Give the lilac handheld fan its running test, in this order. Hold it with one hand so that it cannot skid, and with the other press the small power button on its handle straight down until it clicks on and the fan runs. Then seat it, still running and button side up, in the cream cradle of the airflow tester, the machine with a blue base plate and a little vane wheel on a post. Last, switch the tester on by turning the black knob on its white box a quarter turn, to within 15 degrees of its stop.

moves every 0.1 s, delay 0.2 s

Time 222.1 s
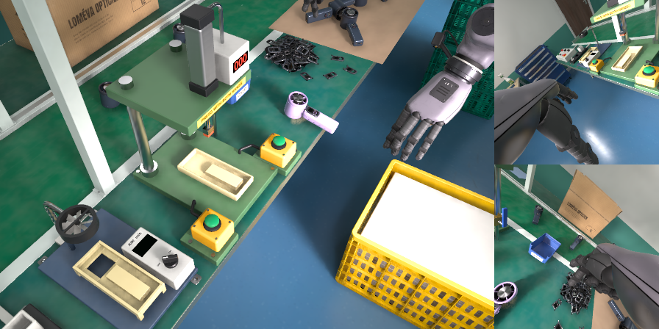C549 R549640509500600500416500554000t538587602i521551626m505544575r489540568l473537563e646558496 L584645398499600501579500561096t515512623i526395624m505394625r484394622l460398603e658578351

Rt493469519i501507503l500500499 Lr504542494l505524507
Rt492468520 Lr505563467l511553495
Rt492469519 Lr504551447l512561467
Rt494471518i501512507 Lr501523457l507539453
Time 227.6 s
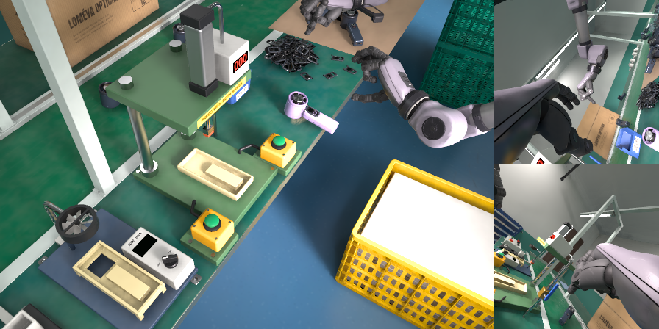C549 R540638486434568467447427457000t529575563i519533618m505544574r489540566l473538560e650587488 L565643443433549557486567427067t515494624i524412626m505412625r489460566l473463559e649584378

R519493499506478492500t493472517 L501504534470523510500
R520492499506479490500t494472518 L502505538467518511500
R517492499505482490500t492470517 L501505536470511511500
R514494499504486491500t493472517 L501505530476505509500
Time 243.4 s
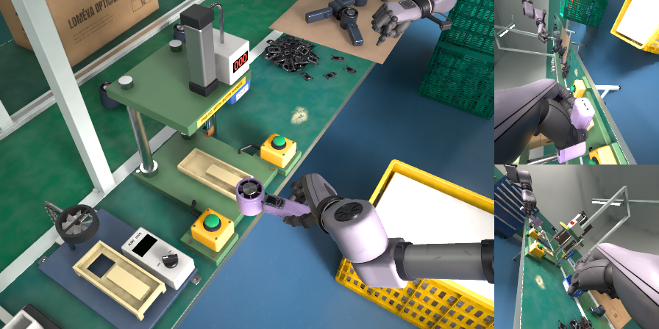C549 R591661504440579488430441460000t530574564i519532618m505544574r489540566l473538560e707612493 L521669365438574526462501408031t515477624i522432625m505431625r488457556l472460550e601591303

Rt494472517 B503568479
Rt494472516 B503570478
Rt493473516 B503570477
B503569477
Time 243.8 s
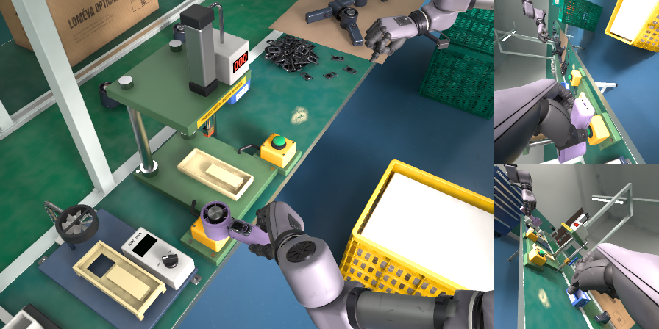C549 R581661483439579492428441464000t530574564i519532618m505544574r489540566l473538560e697612465 L503669348440574530456501410031t515477624i522432625m505431625r488457556l472460550e579591282

Rt492471516 B503568478
Rt494472517 B502565480
B502560481
Rt493472516 B502552483
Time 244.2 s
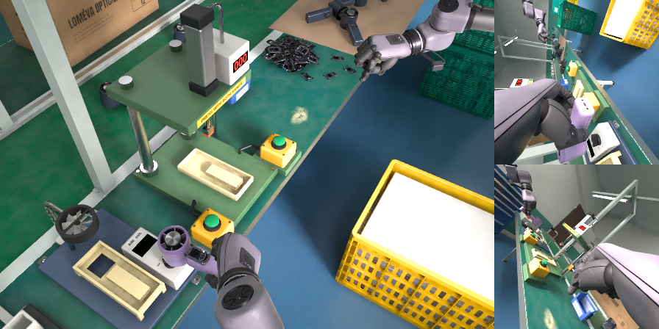C549 R571661463439579496426441469000t530574564i519532618m505544574r489540566l473538560e685612438 L484669333442574534450501413031t515477624i522432625m505431625r488457556l472460550e555591262

Rt493473516 B502544486
Rt492471517 B501534489
Rt493471516 B501526491
Rt494472517 B501516495
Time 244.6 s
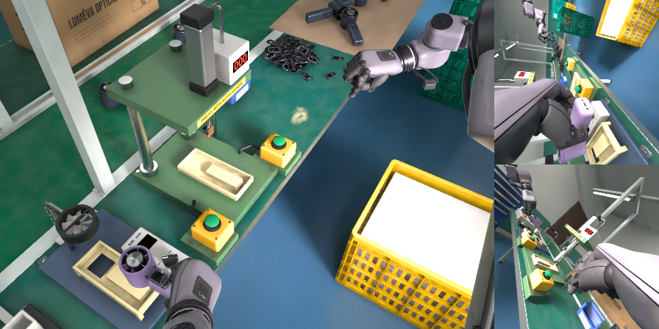C549 R562661449439579499424441472000t530574564i519532618m505544574r489540566l473538560e675612419 L470669324444574536447501415031t515477624i522432625m505431625r488457556l472460550e538591250

Rt494472516
Rt493473516
hold
Rt492471516
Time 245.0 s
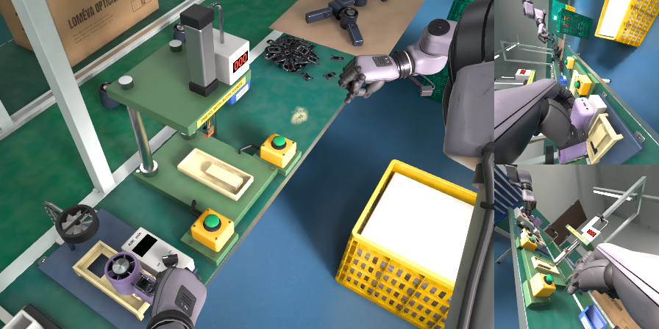C549 R560661446438579499424441473000t530574564i519532618m505544574r489540566l473538560e673612415 L467669322444574537446501416031t515477624i522432625m505431625r488457556l472460550e535591247

Rt493471516
Rt493473515
Rt492471516
Rt493471516
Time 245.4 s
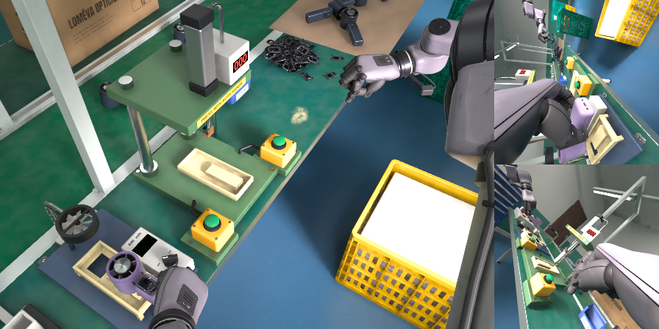C549 R561661447439579499424441473000t530574564i519532618m505544574r489540566l473538560e673612416 L467669322444574537446501416031t515477624i522432625m505431625r488457556l472460550e535591247

Rt494472516
hold
Rt493473516
hold
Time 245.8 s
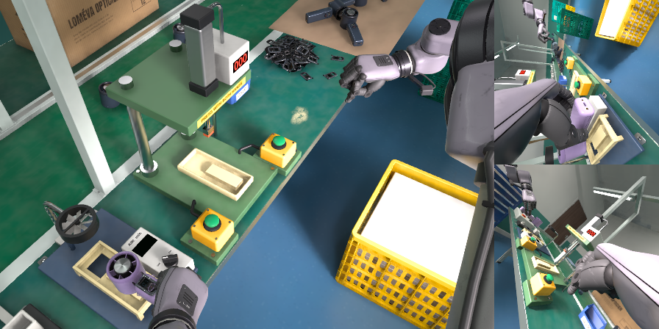C549 R561661447439579499424441473000t530574564i519532618m505544574r489540566l473538560e673612416 L467669322444574537446501416031t515477624i522432625m505431625r488457556l472460550e535591247

Rt492471516
Rt493471516
Rt493473515
Rt494473516
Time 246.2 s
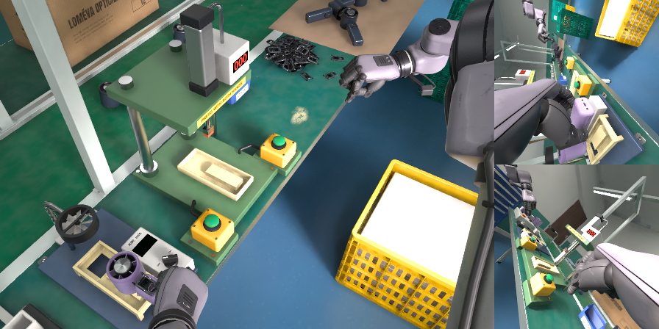C549 R561661447439579499424441473000t530574564i519532618m505544574r489540566l473538560e673612416 L467669322444574537446501416031t515477624i522432625m505431625r488457556l472460550e535591247

Rt492471516
Rt493473515
Rt493473516
Rt492471516
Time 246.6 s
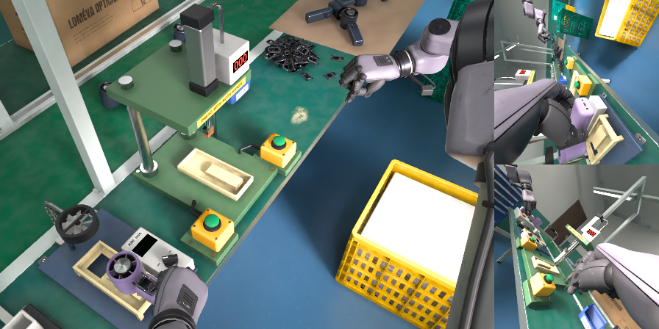C549 R561661447439579499424441473000t530574564i519532618m505544574r489540566l473538560e673612416 L467669322444574537446501416031t515477624i522432625m505431625r488457556l472460550e535591247

Rt493471516 L496502504500500501500
Rt493473515 L490506508500500502500
Rt492471516 L485509513500500503500m500516493
Rt493471516 L482511516500500503500
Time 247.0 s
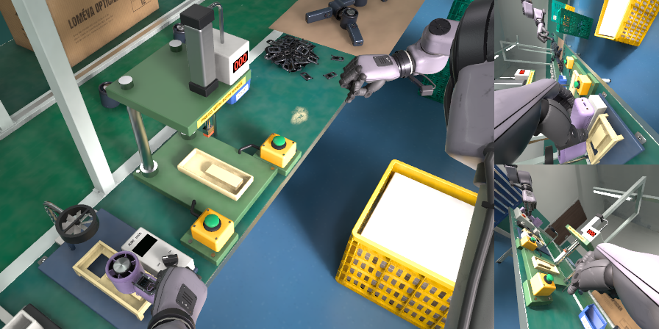C549 R561661447439579499424441473000t530574564i519532618m505544574r489540566l473538560e673612416 L466670324443574537446500416031t515477624i522432625m505431625r488457556l472460550e535594249

Rt493473515 L478513519500499504500
Rt492471516 L475515521500499504500
Rt493473516 L474516523500500504500
L475515522500500503500
